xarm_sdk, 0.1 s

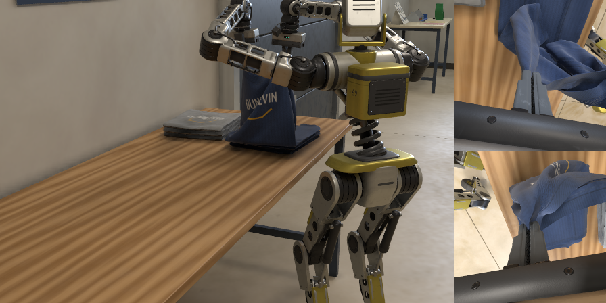R 280 157 1146, 10 2 -99, 70 70 9, 3. L 395 270 1148, -3 -10 -99, -71 -70 9, 1. Base. Camera -1638 1088 1457, 90 -33 -29, -34 -94 -1
right.set_servo_cartesian([280.1, 157.2, 1146.3, 174.9, 3.2, 134.8])
right.set_gripper_position(26)
left.set_servo_cartesian([395.1, 269.8, 1148.5, 174.8, -3.1, -45.0])
left.set_gripper_position(11)
base.move(0.0, 0.0, 0.0)

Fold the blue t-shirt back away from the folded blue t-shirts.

right.set_servo_cartesian([280.1, 157.1, 1146.5, 174.9, 3.2, 134.8])
right.set_gripper_position(23)
left.set_servo_cartesian([394.9, 270.0, 1148.5, 174.9, -3.1, -45.0])
left.set_gripper_position(14)
base.move(0.0, 0.1, 0.0)
